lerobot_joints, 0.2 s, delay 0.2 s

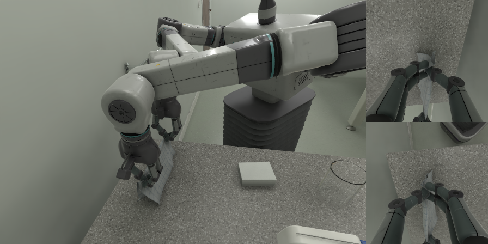R joints 119 -1 -99 76 102 -89 -59, 623 94 974, 8 -9 -99, -69 72 -12, 0, tips 0 -6 145, 12 5 146, -12 4 146. L joints 129 26 -121 73 119 -74 172, 747 214 974, 8 -9 -99, 69 -71 12, 0, tips 0 5 145, 12 -4 146, -12 -4 146. Torso joints 177. Camera 775 530 1354, -36 -72 -59, -85 51 -10
{"right_j1.pos": 118.7, "right_j2.pos": -1.0, "right_j3.pos": -98.8, "right_j4.pos": 75.6, "right_j5.pos": 102.2, "right_j6.pos": -89.0, "right_j7.pos": -58.9, "right_grip.pos": 0, "right_thumb_x.pos": 0.0, "right_thumb_y.pos": -6.3, "right_thumb_z.pos": 144.8, "right_index_x.pos": 11.5, "right_index_y.pos": 4.6, "right_index_z.pos": 145.9, "right_middle_x.pos": -11.5, "right_middle_y.pos": 3.6, "right_middle_z.pos": 146.0, "left_j1.pos": 128.7, "left_j2.pos": 26.3, "left_j3.pos": -121.0, "left_j4.pos": 72.7, "left_j5.pos": 119.0, "left_j6.pos": -73.8, "left_j7.pos": 171.6, "left_grip.pos": 0, "left_thumb_x.pos": 0.0, "left_thumb_y.pos": 5.3, "left_thumb_z.pos": 145.1, "left_index_x.pos": 11.5, "left_index_y.pos": -4.4, "left_index_z.pos": 146.0, "left_middle_x.pos": -11.5, "left_middle_y.pos": -3.9, "left_middle_z.pos": 146.1, "t1.pos": 176.7}

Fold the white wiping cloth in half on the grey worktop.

{"right_j1.pos": 118.9, "right_j2.pos": -1.1, "right_j3.pos": -98.5, "right_j4.pos": 75.2, "right_j5.pos": 102.3, "right_j6.pos": -89.6, "right_j7.pos": -59.2, "right_grip.pos": 0, "right_thumb_x.pos": 0.0, "right_thumb_y.pos": 21.7, "right_thumb_z.pos": 126.4, "right_index_x.pos": 11.5, "right_index_y.pos": -16.9, "right_index_z.pos": 133.3, "right_middle_x.pos": -11.5, "right_middle_y.pos": -18.8, "right_middle_z.pos": 133.5, "left_j1.pos": 128.7, "left_j2.pos": 26.4, "left_j3.pos": -120.4, "left_j4.pos": 72.4, "left_j5.pos": 119.1, "left_j6.pos": -74.3, "left_j7.pos": 171.4, "left_grip.pos": 0, "left_thumb_x.pos": 0.0, "left_thumb_y.pos": -23.6, "left_thumb_z.pos": 125.5, "left_index_x.pos": 11.5, "left_index_y.pos": 17.9, "left_index_z.pos": 133.4, "left_middle_x.pos": -11.5, "left_middle_y.pos": 17.7, "left_middle_z.pos": 133.5, "t1.pos": 176.0}
